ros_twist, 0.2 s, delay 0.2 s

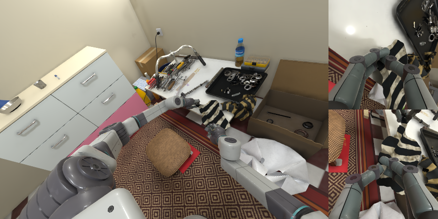R 618 346 413, 40 71 -58, 88 -12 46, 0, tips 0 -4 145, 12 1 147, -12 6 145. L 739 523 414, 67 -10 -73, 52 -64 56, 0, tips 0 1 144, 12 3 144, -12 -4 148. Camera 320 70 1123, 26 65 -71, 66 -66 -36

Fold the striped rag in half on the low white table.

right_twist: {linear: {x: -0.027, y: 0.019, z: -0.041}, angular: {x: -0.14, y: -0.24, z: 0.19}}
right_gripper: {position: 0.000}
right_thumb: {thumb_x: 0.000, thumb_y: 0.000, thumb_z: 0.000}
right_index: {index_x: 0.000, index_y: 0.000, index_z: 0.000}
right_middle: {middle_x: 0.000, middle_y: 0.000, middle_z: 0.000}
left_twist: {linear: {x: -0.029, y: 0.021, z: -0.036}, angular: {x: -0.12, y: -0.19, z: -0.07}}
left_gripper: {position: 0.000}
left_thumb: {thumb_x: 0.000, thumb_y: 0.000, thumb_z: 0.000}
left_index: {index_x: 0.000, index_y: 0.000, index_z: 0.000}
left_middle: {middle_x: 0.000, middle_y: 0.000, middle_z: 0.000}
